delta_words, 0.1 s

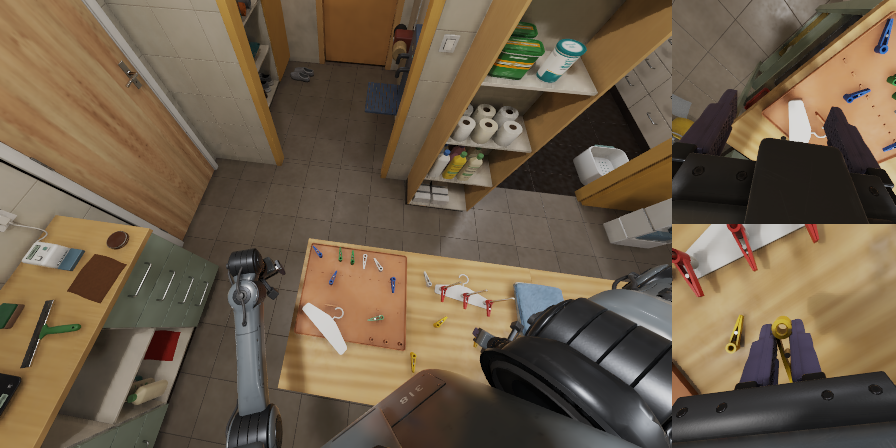R 525 908 -32, 18 95 27, 86 -2 -51, 18. L -232 776 144, 0 100 0, 86 0 51, 94. Base. Camera 1042, 0 91 41, 100 0 0

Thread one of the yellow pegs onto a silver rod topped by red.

R right 40 up 29 away 36 tipnear 1 ccw 5 tipleft 1 close 9 B500500500
